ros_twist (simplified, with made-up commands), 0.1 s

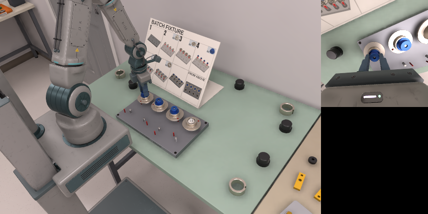R 393 41 76, -1 1 -100, -30 -95 -1, 28. Base. Camera -169 -729 850, 47 56 -68, 68 -72 -12

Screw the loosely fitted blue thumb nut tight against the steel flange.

twist: {linear: {x: 0.000, y: 0.000, z: 0.000}, angular: {x: -0.04, y: 0.01, z: -2.25}}
gripper: {position: 0.001}
cmd_vel: {linear: {x: 0.000, y: 0.000}, angular: {z: 0.00}}
